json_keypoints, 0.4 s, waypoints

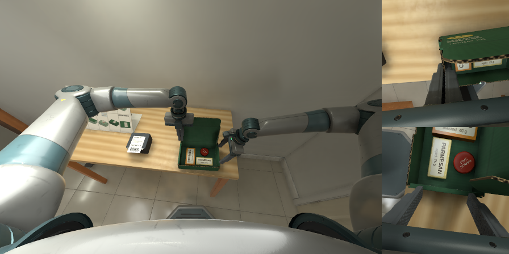R 458 -173 900, 2 31 -95, 100 -5 0, 90. L 506 54 990, -7 1 -100, -6 -100 -1, 2. Base. Head 0 52. Camera 130 -1 1570, 61 0 -79, 0 -100 0
{"right": {"points": [455.7, -209.9, 1014.0, 402.9, -170.1, 899.7, 512.8, -175.8, 900.0]}, "left": {"points": [514.8, 52.4, 1109.3, 505.5, 42.7, 989.5, 506.7, 64.9, 989.7]}, "base": [0.0, 0.0, 0.000], "head": [0.001, 0.907]}

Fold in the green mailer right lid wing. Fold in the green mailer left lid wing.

{"right": {"points": [455.4, -209.4, 1006.8, 402.7, -170.8, 892.0, 512.8, -177.5, 892.2]}, "left": {"points": [518.0, 35.6, 1108.9, 512.8, 26.0, 989.0, 506.3, 44.9, 989.4]}, "base": [0.1, 0.0, 0.000], "head": [-0.001, 0.907]}
